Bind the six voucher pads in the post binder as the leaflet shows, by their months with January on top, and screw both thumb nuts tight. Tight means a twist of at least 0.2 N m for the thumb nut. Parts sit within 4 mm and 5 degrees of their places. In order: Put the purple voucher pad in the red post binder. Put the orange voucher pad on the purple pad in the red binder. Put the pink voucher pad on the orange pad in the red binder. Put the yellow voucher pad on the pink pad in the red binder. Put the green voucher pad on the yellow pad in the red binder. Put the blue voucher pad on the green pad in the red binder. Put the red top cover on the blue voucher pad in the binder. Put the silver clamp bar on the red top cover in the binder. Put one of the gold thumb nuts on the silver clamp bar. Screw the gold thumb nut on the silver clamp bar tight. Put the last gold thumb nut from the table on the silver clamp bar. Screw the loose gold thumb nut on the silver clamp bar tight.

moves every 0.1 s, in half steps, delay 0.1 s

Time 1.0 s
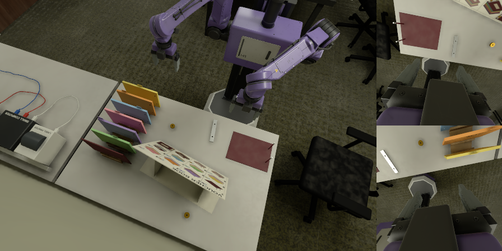C564 R473683413501600499407501537094e538616466 L559689353500600500407500536094e624630405

hold
B501500497
B504500490
B509500479
R498502500 B513500468
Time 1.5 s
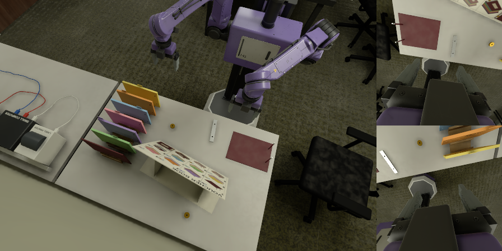C564 R472682415501600499408501538094e538616466 L557689353500600500407500538094e623630404

R496502500 B518499457
L496502500 B521499447
R498500502 L496500502 B525499439
R498500502 B528498433
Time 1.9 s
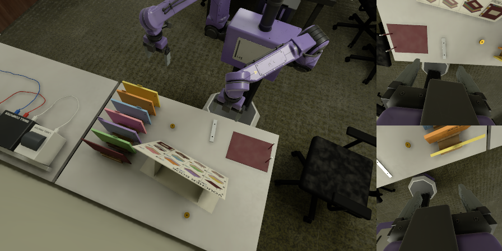C564 R462682425501600499413501550094e534616467 L537689353500600500413500549094e612630396

B531498426
R498502502 B532498422
B534497419
B535497415
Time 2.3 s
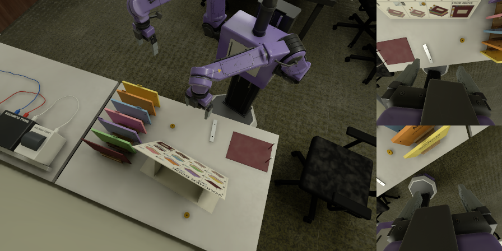C564 R447683445501600499426501567094e527616471 L506690359500600500425500567094e589630385

B535497415
L498500502 B534497418
B534497419
B532497423
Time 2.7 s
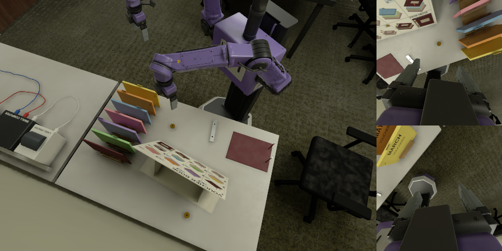C564 R436683471501600499444501583094e520616477 L472690373500600500444500583094e559630379

B530498428
B527498435
R502498500 B525498442
L504498498 B521499450
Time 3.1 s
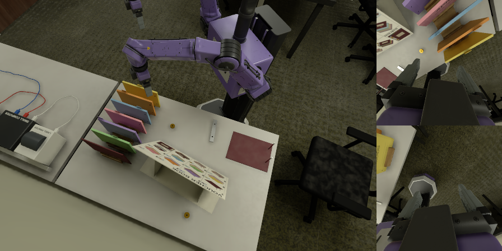C564 R432683494501600499462501593094e515616483 L448690391500600500462500592094e533630379

B517499460
R502498498 B512499470
R502498496 B508499479
L502498498
